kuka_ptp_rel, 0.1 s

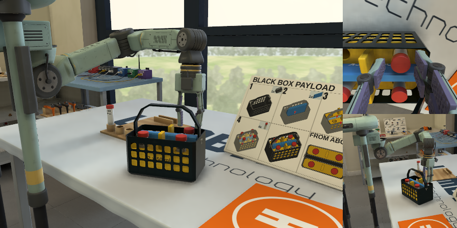R joints 1 107 86 105 68 86 -124, 477 -406 155, -10 -3 -99, 31 -95 0, 45. Torso joints 615. Base. Camera -305 -938 414, 77 59 -24, 61 -79 -1

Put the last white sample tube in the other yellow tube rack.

PTP_REL {A1 -1.74, A2 0.42, A3 -1.13, A4 -0.04, A5 -0.97, A6 1.12, A7 1.58}
